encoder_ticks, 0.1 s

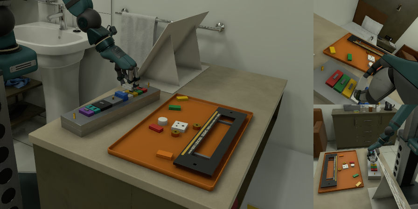R joints 82 17 128 -5 22, 157 -488 86, 24 -4 -97, -17 -99 0, 23, tips 16 20 124, 15 71 125, 7 45 62. Torso joints 559. Base. Camera -664 -1007 475, 81 40 -43, 47 -88 6
2980,2245,3507,1992,2302,23,16,20,124,15,71,125,7,45,62,559,0,0,2048

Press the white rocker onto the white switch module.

2982,2250,3522,1974,2300,8,16,29,122,16,63,124,7,45,62,559,0,0,2048
